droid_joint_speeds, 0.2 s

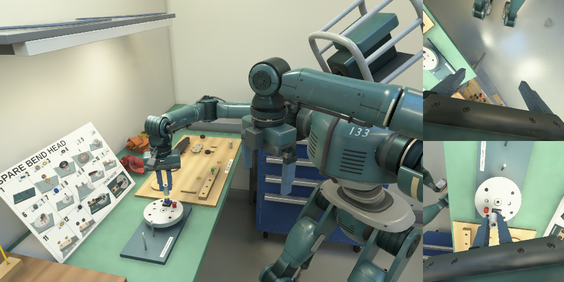R joints 85 54 -77 88 -93 99 -30, 505 -319 131, 0 1 -100, 90 -44 -1, 16. L joints 128 20 -97 88 -55 97 -112, 414 46 328, 0 0 -100, 0 100 0, 110. Torso joints 331. Base. Camera 779 442 662, -46 -78 -43, -85 53 -4

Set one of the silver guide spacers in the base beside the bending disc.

[0.12, -0.81, -0.02, -0.92, -0.09, 0.04, 0.05, 1.00, 0.00, 0.00, 0.00, 0.00, 0.00, 0.00, 0.00, 0.00, 0.000, 0.000, 0.000, 0.00]
